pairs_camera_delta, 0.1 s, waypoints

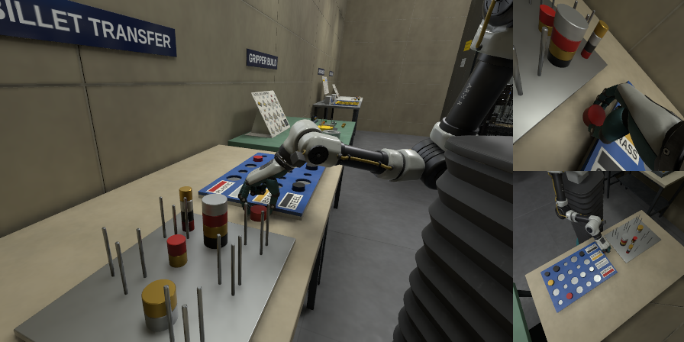R 8 100 681, -3 94 34, -99 -7 12, 37, tips 15 23 124, 25 75 125, 6 75 125, -9 40 62, -21 39 56. Base. Camera 339, 3 -94 -34

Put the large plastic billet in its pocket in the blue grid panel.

position x=+0 y=+0 z=+0 grip=-15 thumb thumb_x=+4 thumb_y=+40 thumb_z=-17 index index_x=-3 index_y=-25 index_z=-7 middle middle_x=+0 middle_y=-23 middle_z=-8 ring ring_x=+0 ring_y=+0 ring_z=-1 little little_x=+0 little_y=+0 little_z=+0 | base forward=+0 left=-1 turn_left=+0.0
